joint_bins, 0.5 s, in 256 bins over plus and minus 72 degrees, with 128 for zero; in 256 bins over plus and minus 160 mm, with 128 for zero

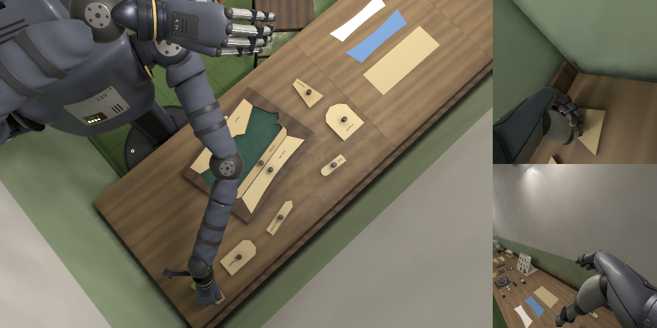R joints 148 -9 -78 85 -83 36 -77, 210 352 699, -25 73 -64, 79 54 30, 96, tips 15 -12 123, 21 106 124, 4 106 125, -13 107 122, -28 104 102. L joints 66 4 -94 46 51 -38 41, 684 -9 29, 0 0 -100, -94 33 0, 14, tips 15 -31 125, 21 -60 125, 4 -59 125, -12 -56 122, -28 -59 109. Torso joints 789. Camera 524 212 1181, -15 8 -99, 43 91 1

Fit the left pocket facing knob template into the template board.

128 128 128 128 128 128 128 255 128 128 128 128 128 128 128 128 128 128 128 128 128 128 128 130 131 129 134 128 124 129 0 129 118 125 128 134 126 127 131 127 128 128 128 128 128 128 128
